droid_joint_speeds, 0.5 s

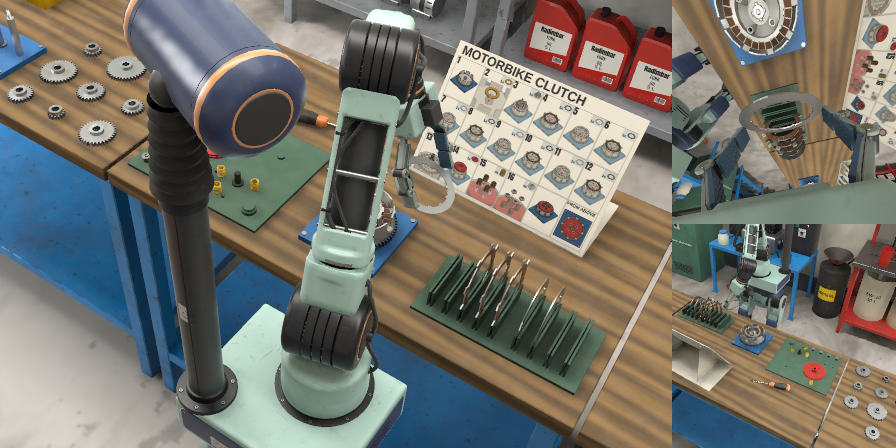R joints -15 22 8 102 -25 67 -55, 468 71 1098, -1 -38 -93, 100 1 -1, 120. Torso joints 431. Base. Camera -551 -352 2113, 59 36 -72, 56 -83 5

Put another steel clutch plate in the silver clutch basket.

[-0.62, 0.70, -0.02, -0.62, -0.31, 0.59, 0.60, 0.20, 0.000, 0.000, 0.000, 0.000]
